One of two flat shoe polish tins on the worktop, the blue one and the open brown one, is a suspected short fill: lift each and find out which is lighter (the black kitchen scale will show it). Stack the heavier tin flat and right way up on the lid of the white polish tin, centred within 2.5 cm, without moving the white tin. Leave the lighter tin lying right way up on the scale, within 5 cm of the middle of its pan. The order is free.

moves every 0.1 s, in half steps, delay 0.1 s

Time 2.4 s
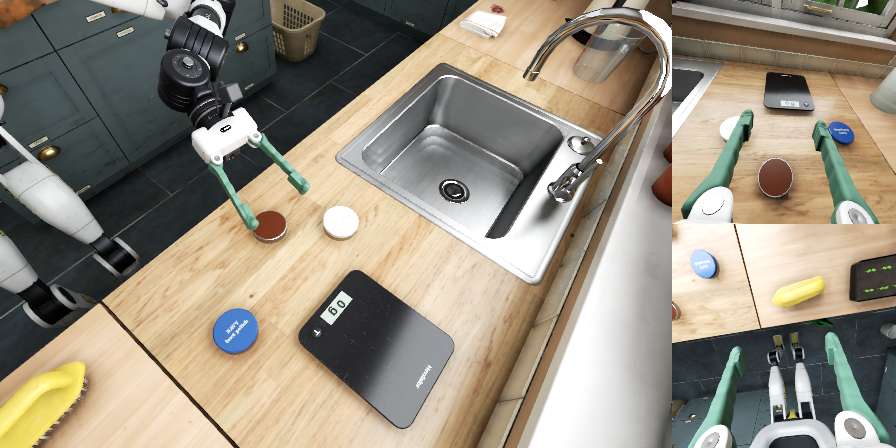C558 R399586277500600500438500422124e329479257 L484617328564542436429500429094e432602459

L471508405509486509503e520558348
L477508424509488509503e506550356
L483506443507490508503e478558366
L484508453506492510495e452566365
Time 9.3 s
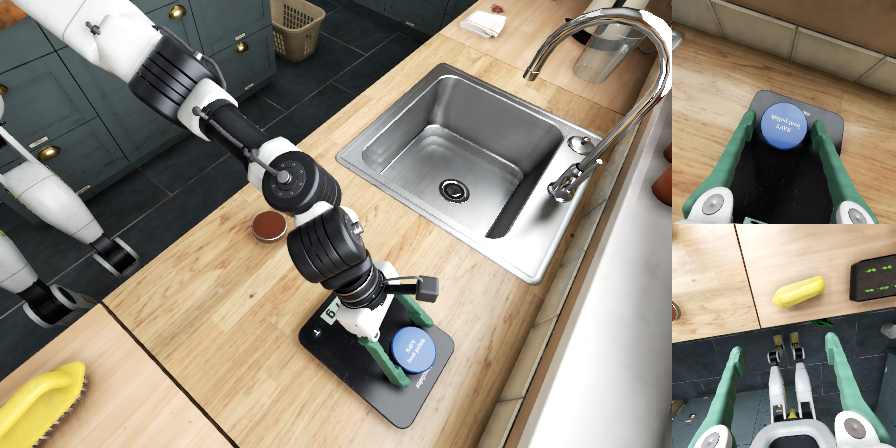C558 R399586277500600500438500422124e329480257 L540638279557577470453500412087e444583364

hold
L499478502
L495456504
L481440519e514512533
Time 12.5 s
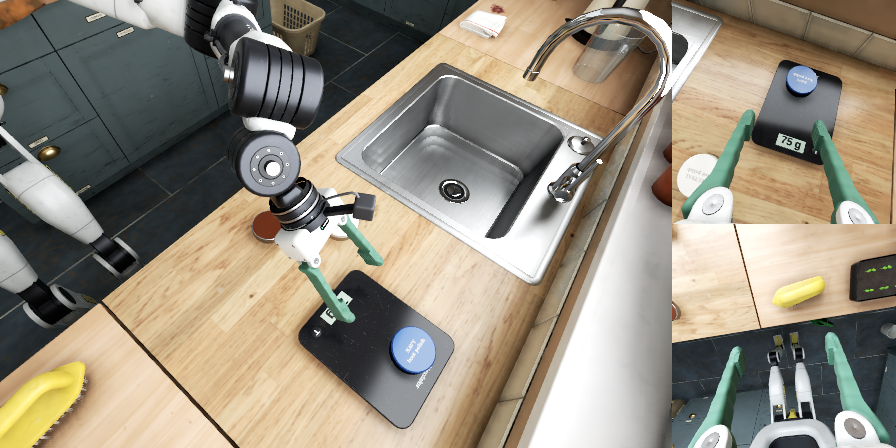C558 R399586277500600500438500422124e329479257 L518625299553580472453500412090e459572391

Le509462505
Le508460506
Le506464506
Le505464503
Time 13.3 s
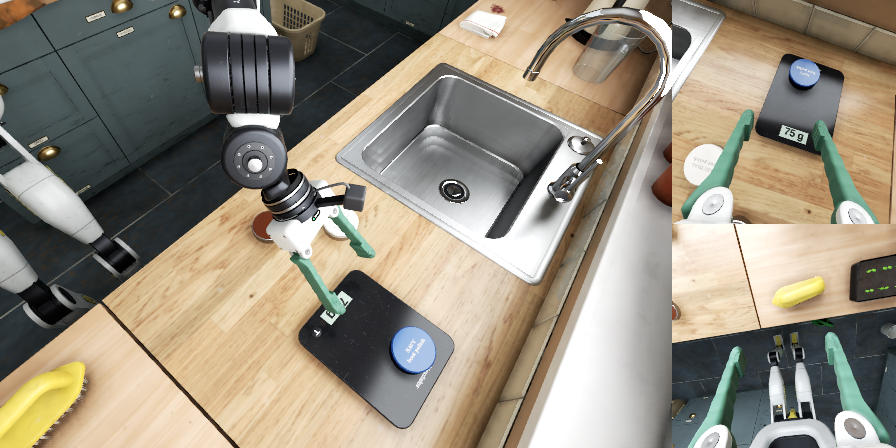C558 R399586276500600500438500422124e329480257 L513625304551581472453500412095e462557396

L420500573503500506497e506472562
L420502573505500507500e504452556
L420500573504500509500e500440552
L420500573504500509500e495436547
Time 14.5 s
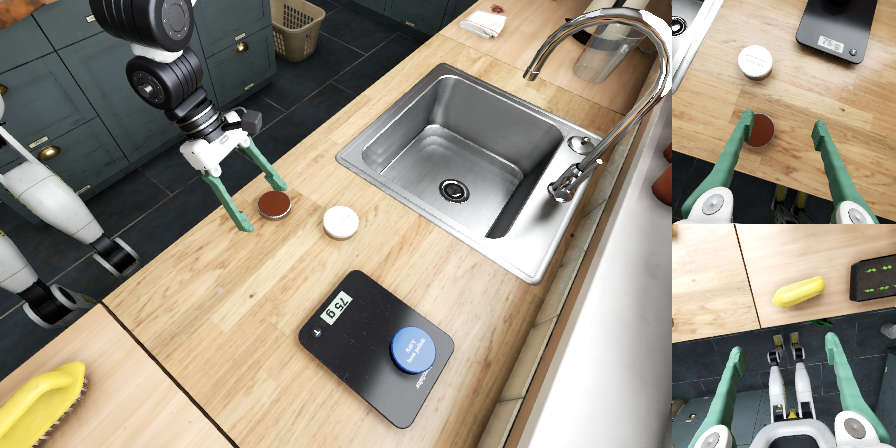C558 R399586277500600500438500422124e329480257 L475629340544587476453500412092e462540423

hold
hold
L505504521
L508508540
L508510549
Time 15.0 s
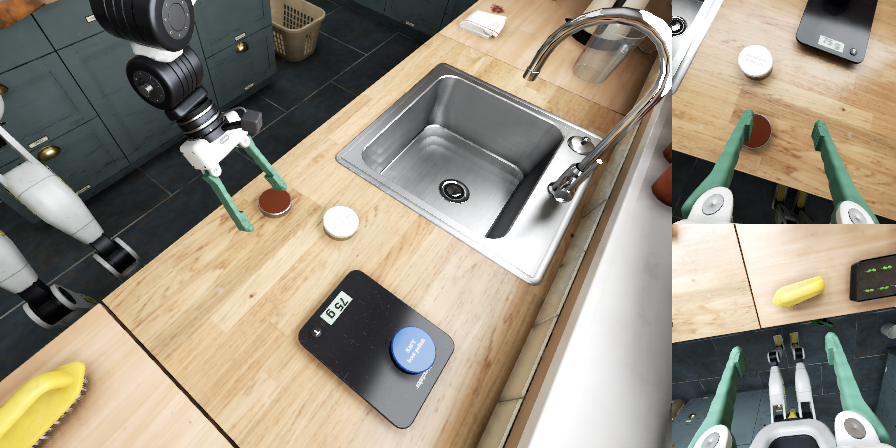C558 R399586277500600500438500422124e329480257 L475630341544587476453500412092e462540425

L504508543
L502506526
hold
hold
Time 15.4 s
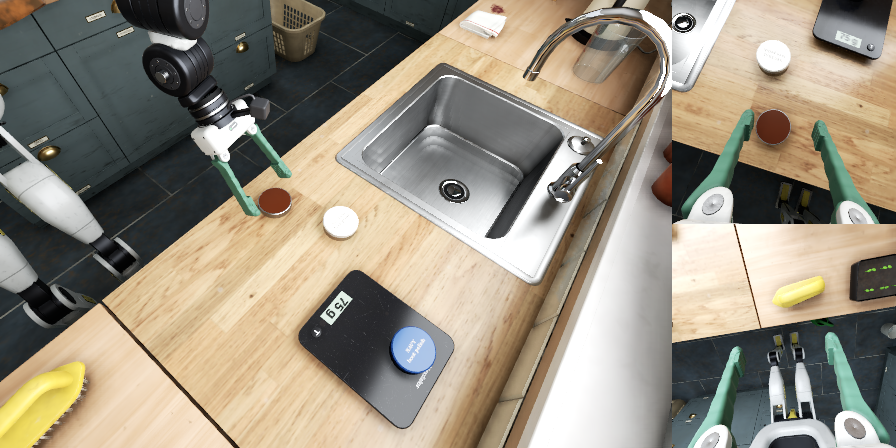C558 R399586277500600500438500422124e329480257 L476631350544587476453500412092e460542435

hold
L503512511
L505528521
L505542521
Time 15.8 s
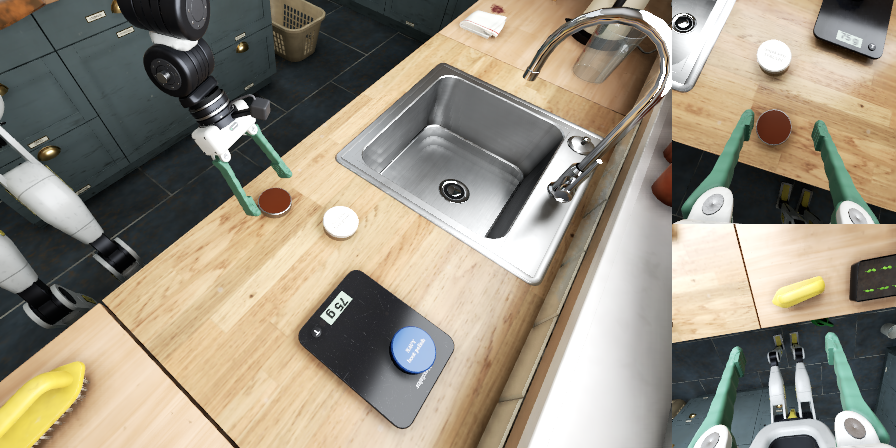C558 R399586277500600500438500422124e329480257 L477632350544587476453500412092e460543436

L503548515e497520514
L501540507
L500528500
hold
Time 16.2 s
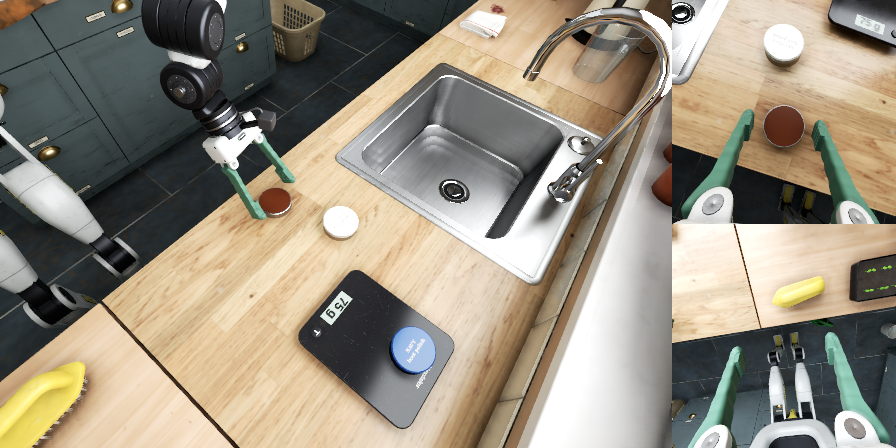C558 R399586277500600500438500422124e329479257 L478641354544587476453500412092e459547438

L500504500
L500500500
hold
L500500500500500500472
hold
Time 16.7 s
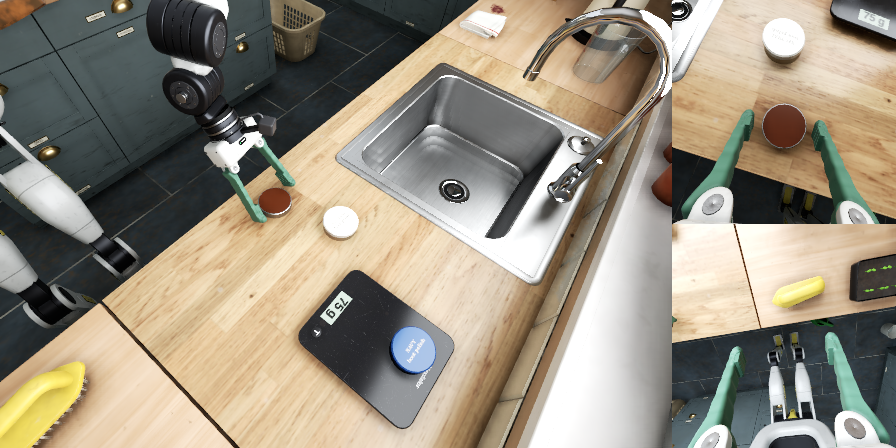C558 R399586277500600500438500422124e329479257 L478643353544587476453500412092e459548438

hold
hold
hold
hold
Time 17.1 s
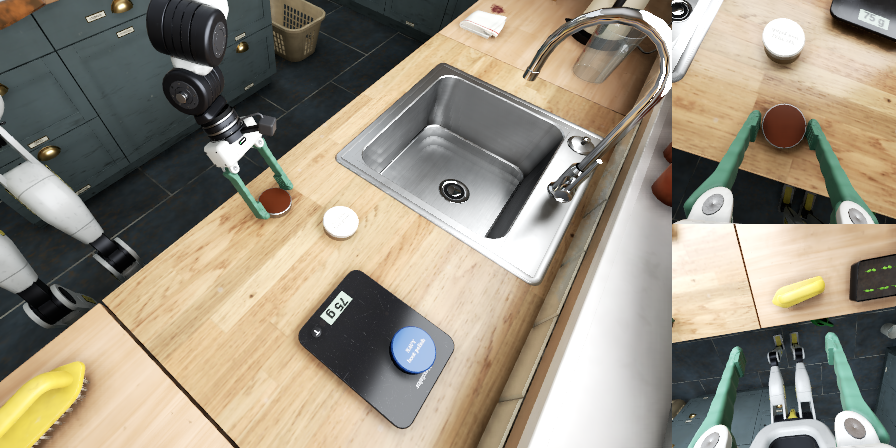C558 R399586277500600500438500422124e329479257 L478643353544587476453500412067e459548438

L500496500
L500476500
L502454496500500500496
L512434482
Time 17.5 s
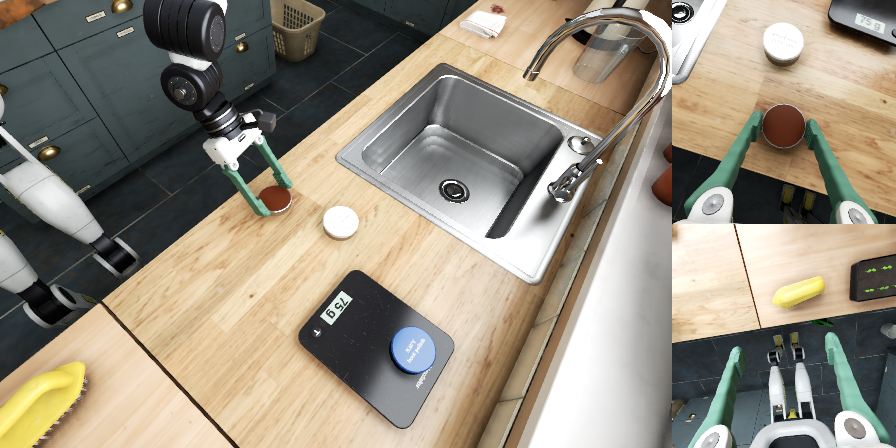C558 R399586277500600500438500422124e329480257 L478640353544587476453500412067e459548439

L525426461e508456468
L543446437e514464444
L556472416e516478423
L562492406e515490413
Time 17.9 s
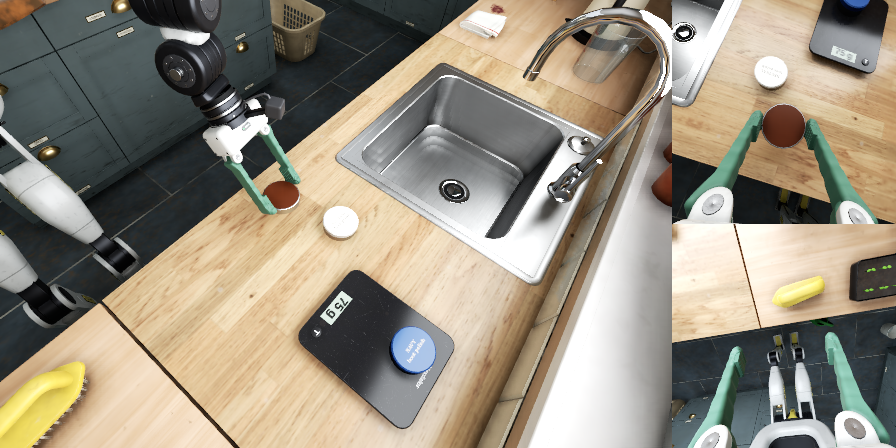C558 R399585277500600500438500422124e329479257 L484627343543587476453500412067e460540433

L564498405
L562496404
L561500408
L562498406e499502413
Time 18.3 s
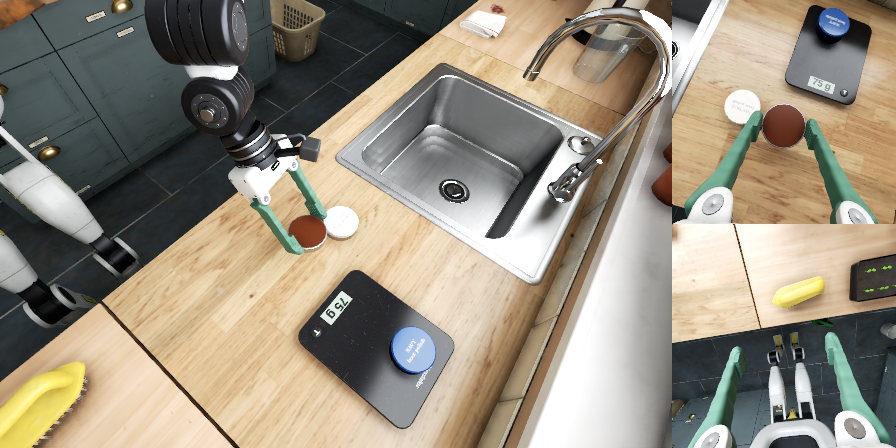C558 R399586277500600500438500422124e329479257 L497627323543587477453500412067e463539413

L563500407e494504406
L564498405e487506400
L562500406e480508397
L559500411e474510396
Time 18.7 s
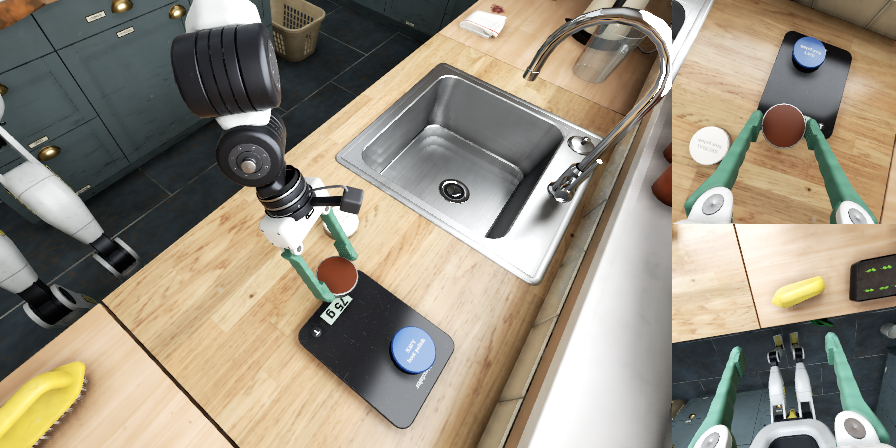C558 R399586277500600500438500422124e329480257 L510626303543587477453500412067e461541392

L553506422e467508396
L543512441
L527518462
L513518484
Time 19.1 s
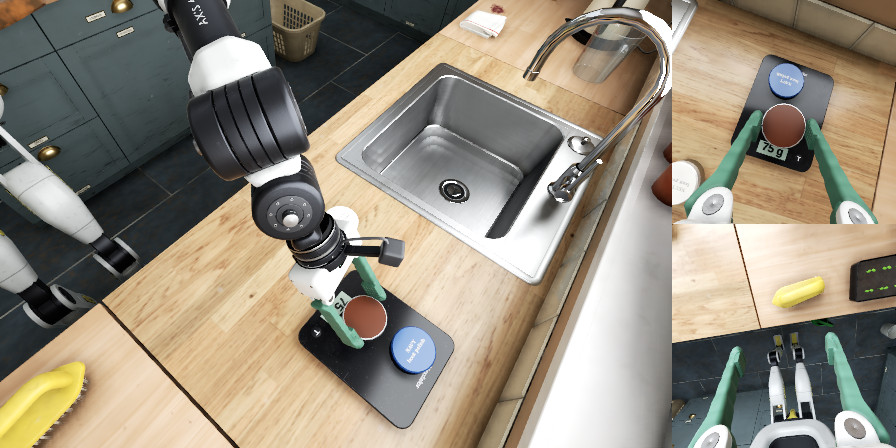C558 R399586276500600500438500422124e329479257 L520628288543587477453500412067e454542371

L506508497499500497500
hold
hold
L501514498
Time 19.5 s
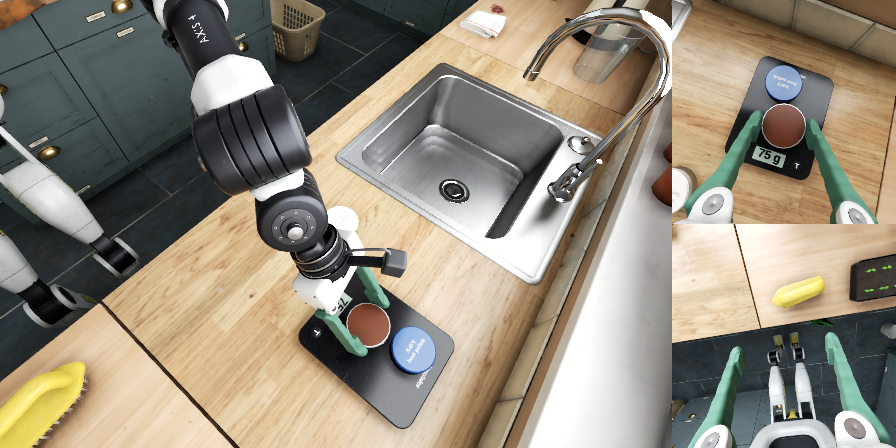C558 R399586277500600500438500422124e329479257 L521630286544587476453500412067e453545368

L504528497
L503534499
L502532501
L500526500
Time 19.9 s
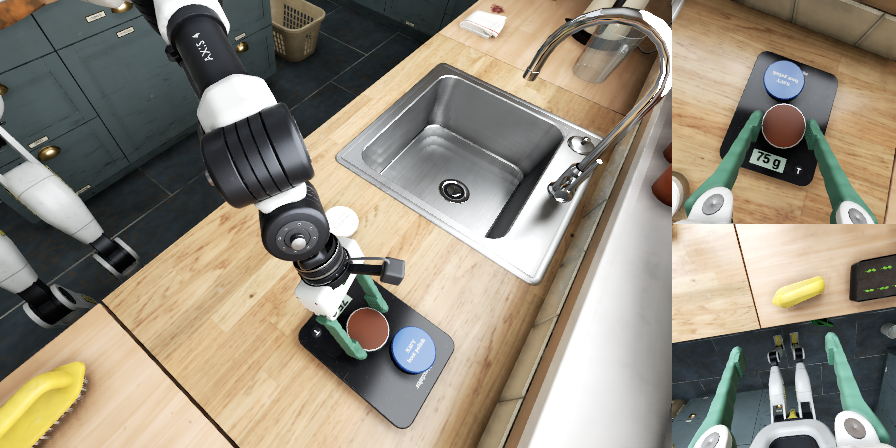C558 R399586277500600500438500422124e329479257 L522635286544587476453500412067e452548366

L500518500500500500520
hold
hold
L500500500
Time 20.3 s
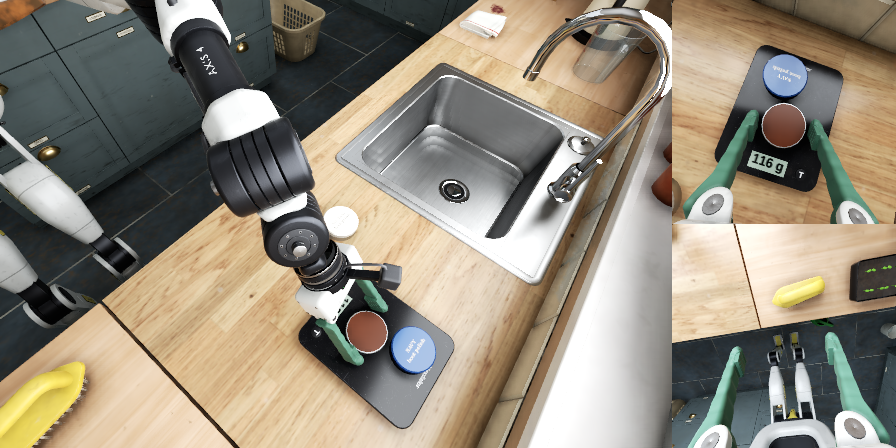C558 R399586277500600500438500422124e329479257 L522639286544587476453500412085e452551366

hold
hold
hold
hold
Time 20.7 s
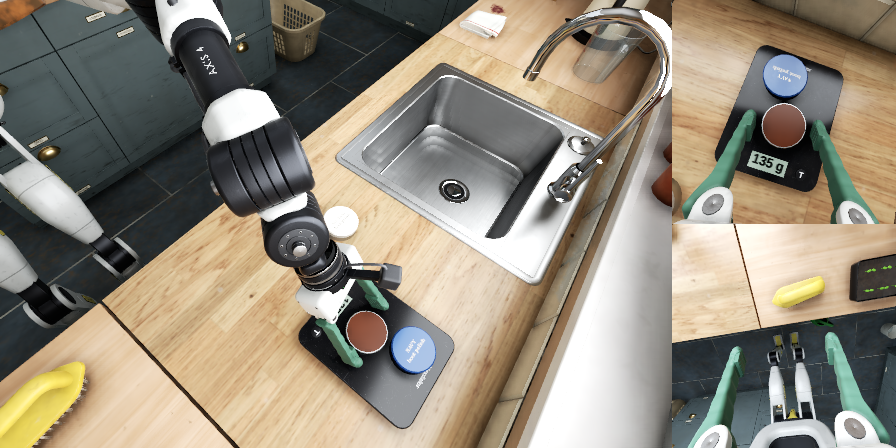C558 R399586277500600500438500422124e329479257 L522639286544587476453500412087e452550366

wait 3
L520492492498500495507
L542486484494500490500
L563490475492500485500
L574498472490500481500
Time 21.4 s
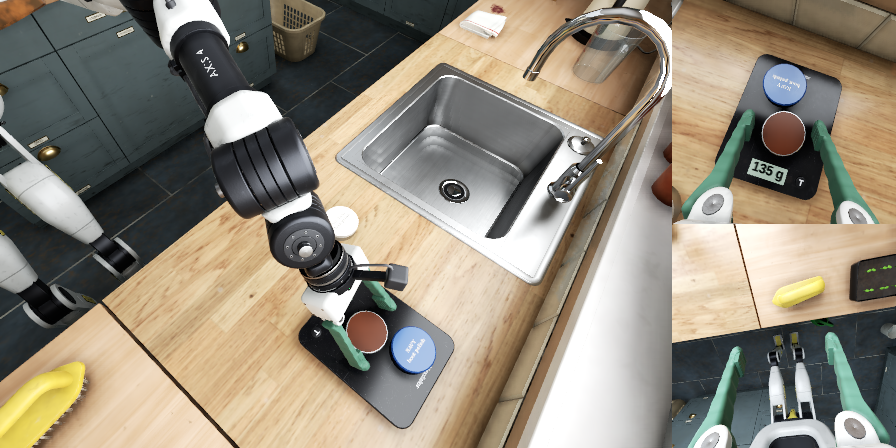C558 R399586277500600500438500422124e329479257 L526637284547585475453500412094e451551364

L565506476491500484500
L550510483493500487500
L526506489
L509502496498500495500
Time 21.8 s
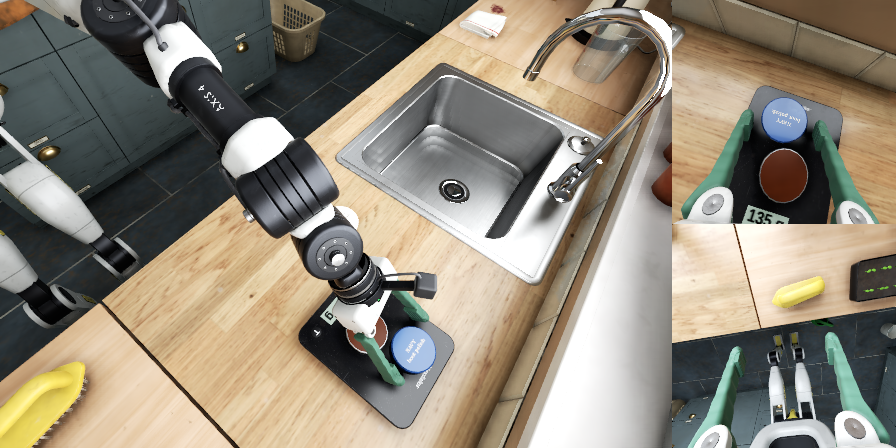C558 R399586277500600500438500422124e329479257 L539638280555578470452500412094e445560355

hold
hold
hold
L501500498500500500470
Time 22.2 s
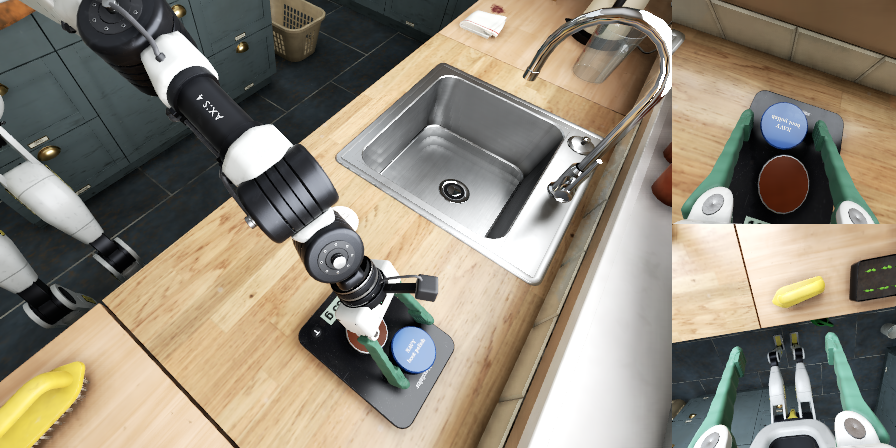C558 R399586277500600500438500422124e329479257 L540638279557576469452500412094e444561354

hold
L500500500
hold
hold
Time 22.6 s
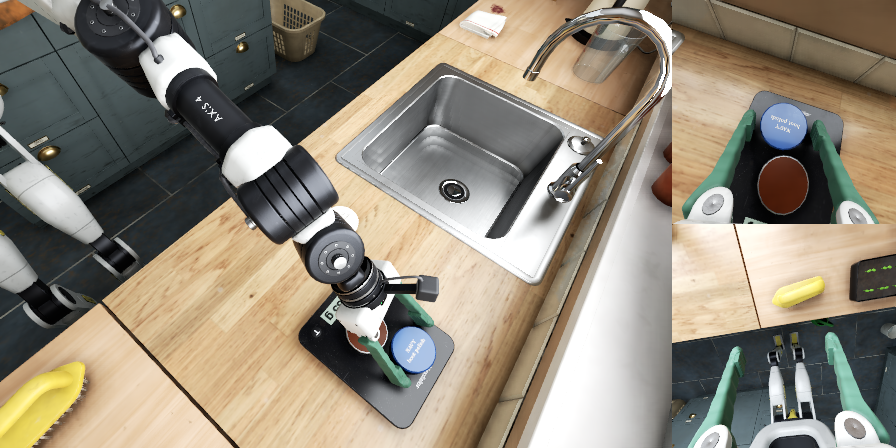C558 R399586277500600500438500422124e329479257 L540638279557576469452500412081e444561354

hold
L500496500
L499476502500500500494
L499456506
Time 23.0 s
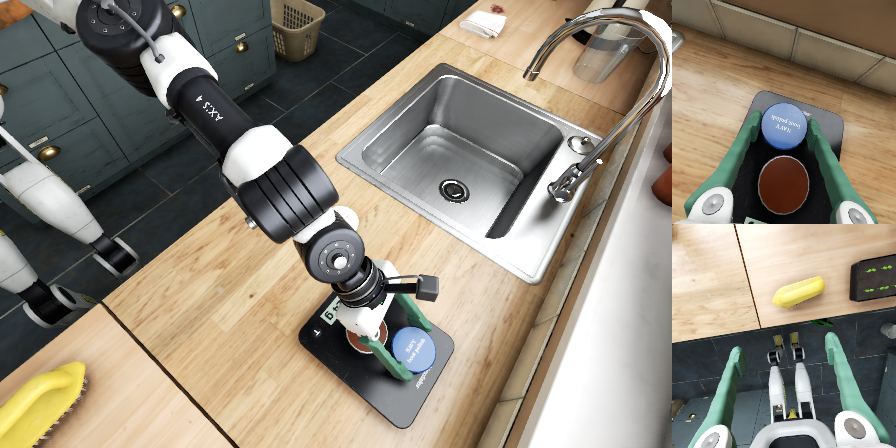C558 R399586277500600500438500422124e329479257 L540638279557576469452500412069e444561354

L493450517
L485452528
L483452536e544464575
L478466550e542486591
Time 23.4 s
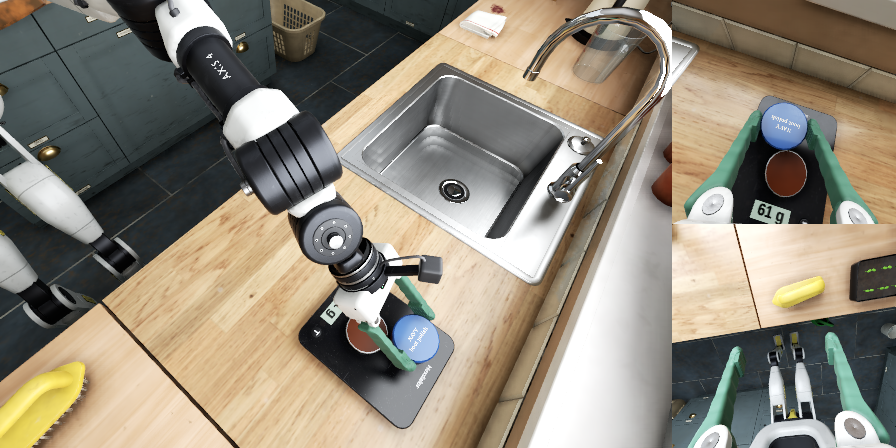C558 R399586277500600500438500422124e329479257 L539628282557576469453500412069e452552365

L471484564e541506601
L466496577e536512612
L462498588e528508617
L456502599e520504620
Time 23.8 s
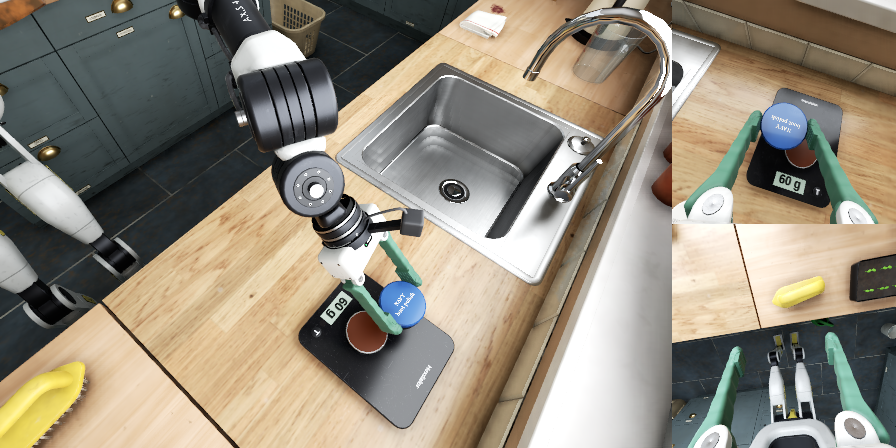C558 R399586277500600500438500422124e329479257 L533623295557576469453500412069e460551386

L454506603e512502618
L454506603e504500611
L453508604e497502607
L454506603e490502604
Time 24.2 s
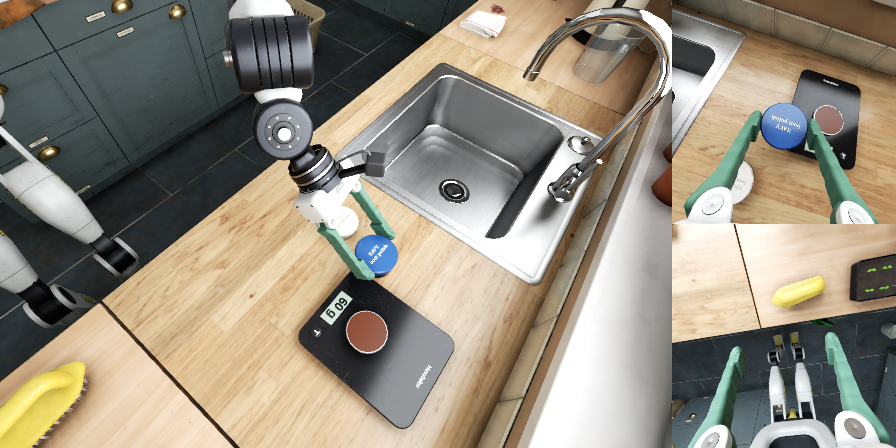C558 R399586277500600500438500422124e329480256 L524624316557576469452500412069e463551412

L457508597e485502596
L461514586e483502586
L472522562
L485524537
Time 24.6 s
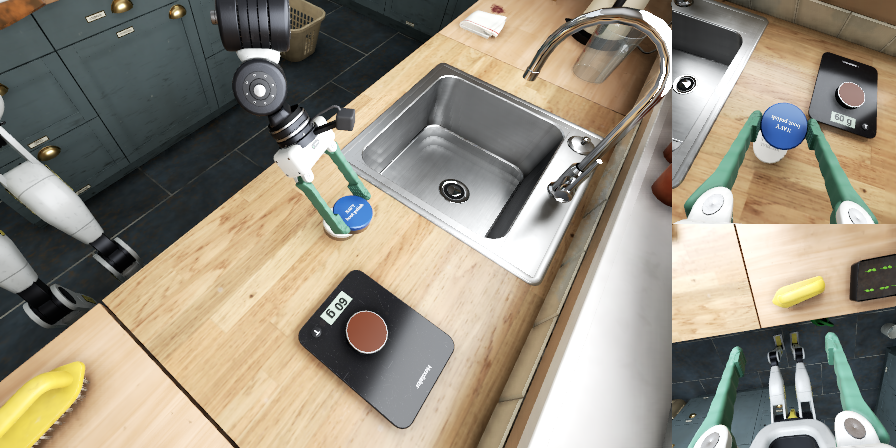C558 R399586277500600500438500422124e329480257 L515625336557576469452500412069e461551433

L493516517
hold
hold
L498502499
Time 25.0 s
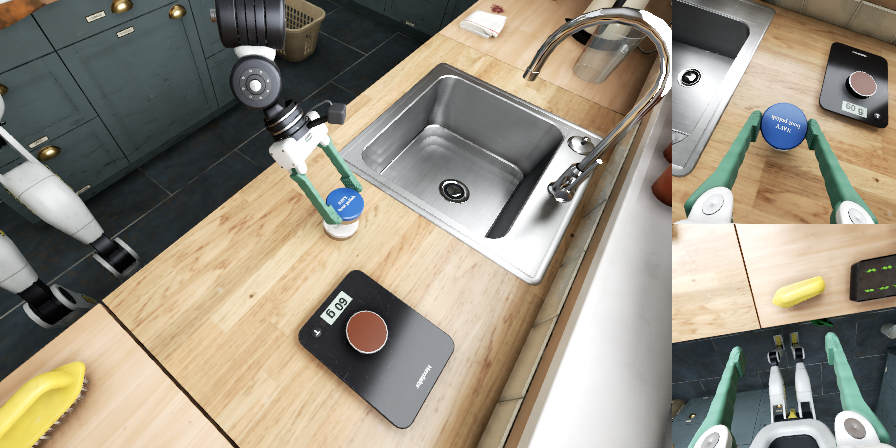C558 R399586277500600500438500422124e329480257 L513628342557576469452500412069e459553438

L496514500
L495528502
L496534500
L497532501
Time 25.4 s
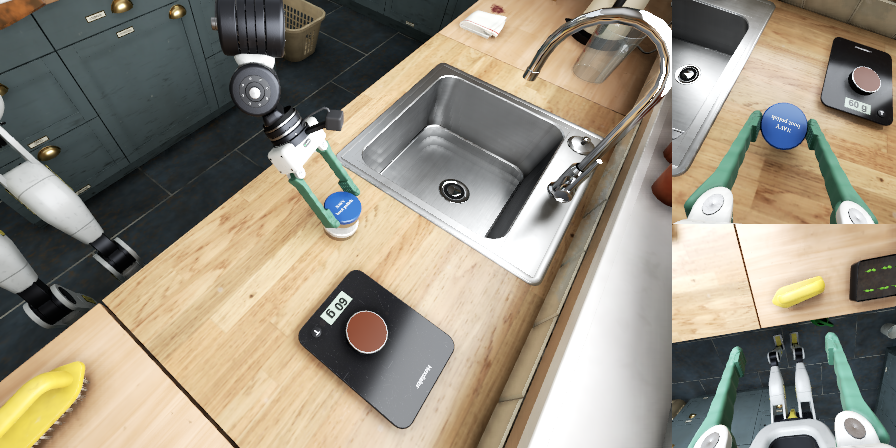C558 R399586277500600500438500422124e329480257 L512632342557577469452500412069e459554438

L499526502
L500518500
L500510500
hold
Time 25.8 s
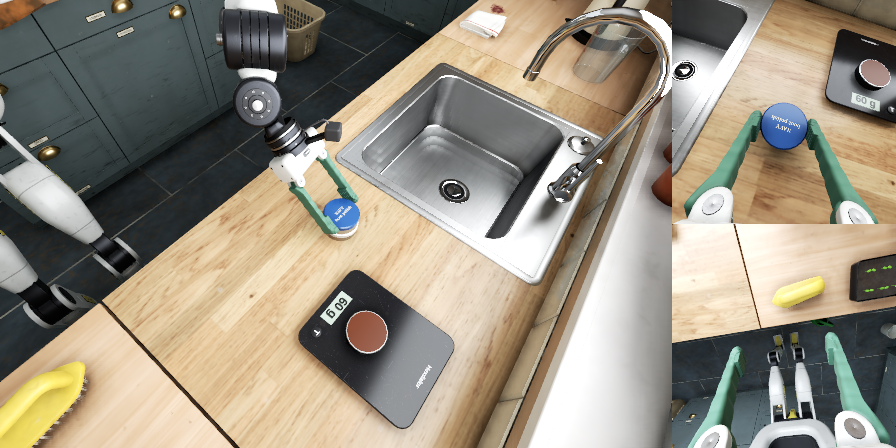C558 R399586277500600500438500422124e329480257 L512637342557576469452500412069e459557438

hold
L500502500500500500520
hold
hold
hold
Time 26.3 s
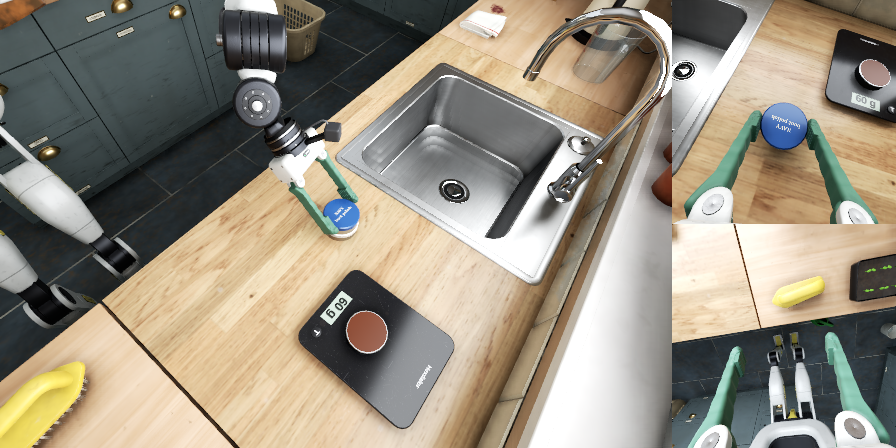C558 R399586277500600500438500422124e329480257 L512637342557576469452500412073e459557438

hold
hold
L500490500
L500474500
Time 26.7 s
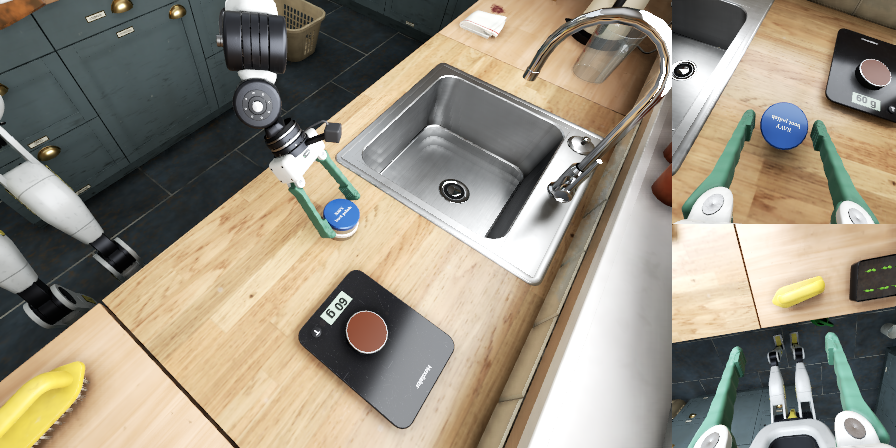C558 R399586277500600500438500422124e329480257 L512637342557576469452500412089e459557438

L497456501500500500503
L496438503e500468500
L490428506502500501506e500460500
L484424509
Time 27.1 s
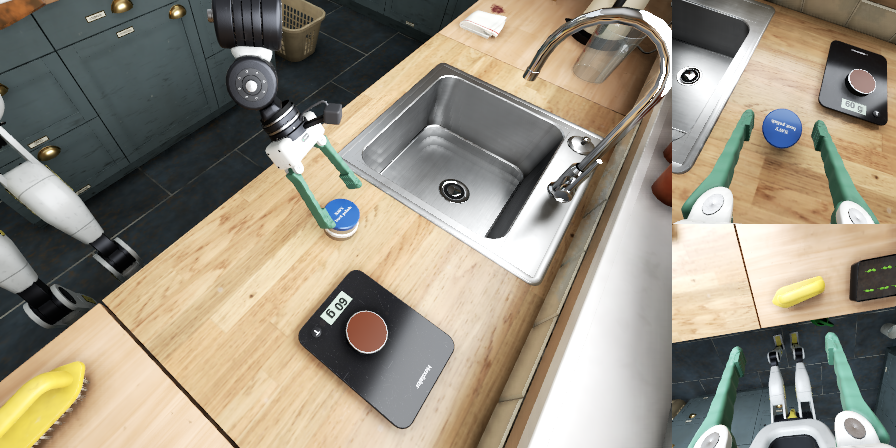C558 R399586277500600500438500422124e329480257 L511626342557576469452500412094e459553439

L478432511
L479446514
L484466509
L494486503
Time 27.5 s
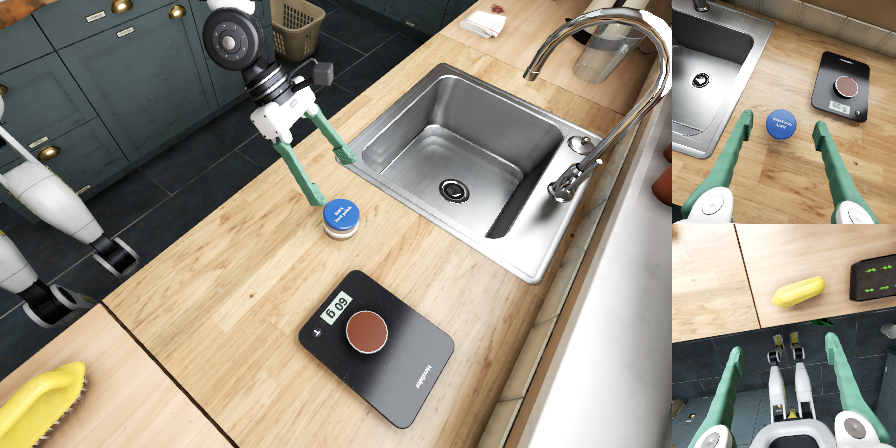C558 R399586277500600500438500422124e329480257 L507613345557576469452500412095e458547441

L500496500500500500505
L501500498
hold
hold
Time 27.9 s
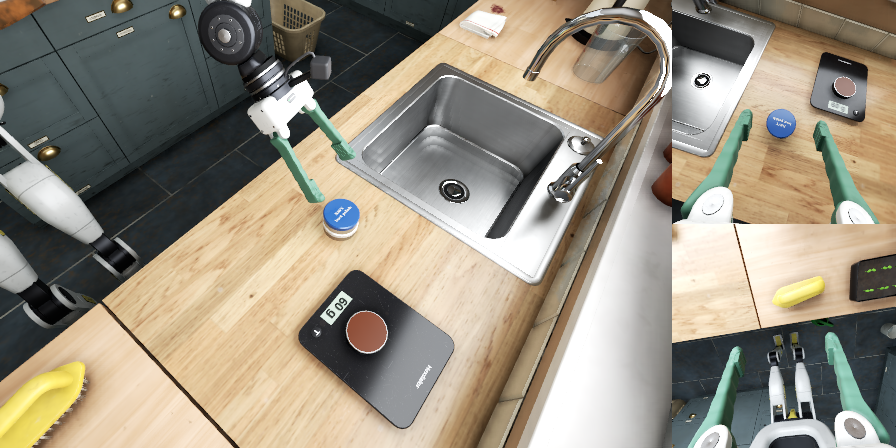C558 R399586277500600500438500422124e329480257 L506612345557576469452500412100e458546441

L500500500500498500497
hold
L500500500500500500500
hold
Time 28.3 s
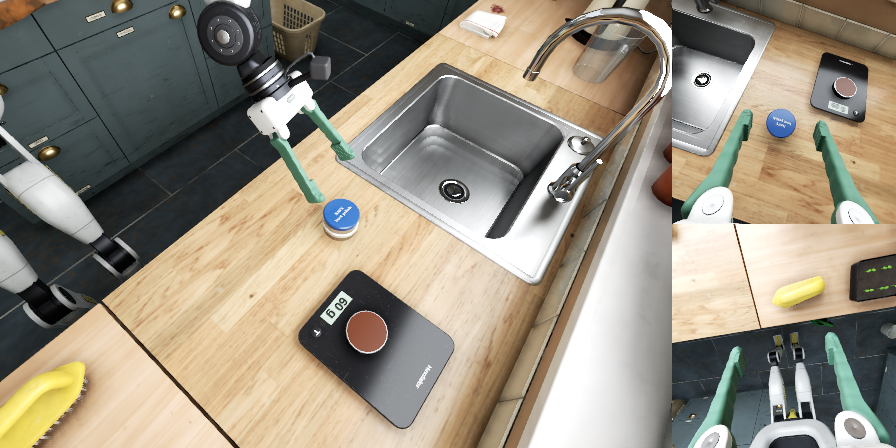C558 R399586277500600500438500422124e329480257 L506612345557576470453500412097e458546441

hold
hold
hold
hold
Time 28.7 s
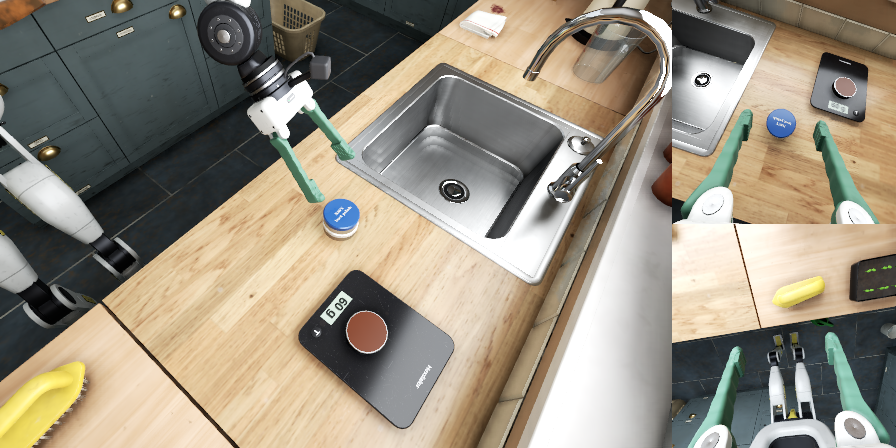C558 R399586277500600500438500422124e329480257 L506612345557576469453500412097e458546441

hold
hold
hold
hold
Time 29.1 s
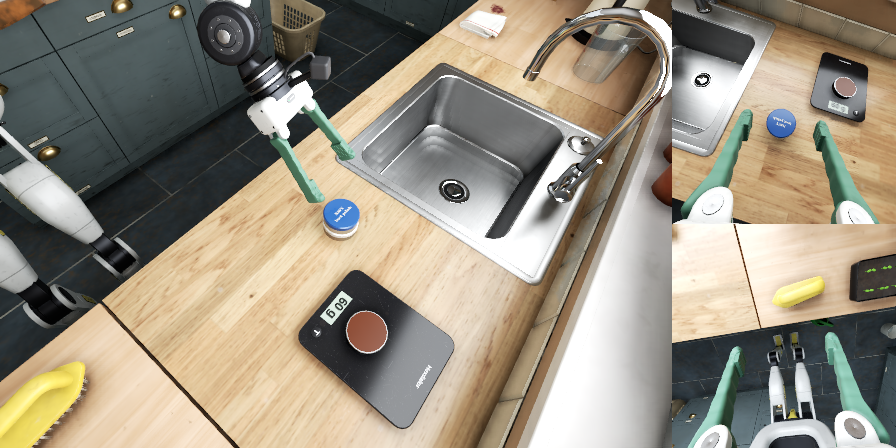C558 R399586277500600500438500422124e329480257 L506612345557576469453500412097e458546441

done
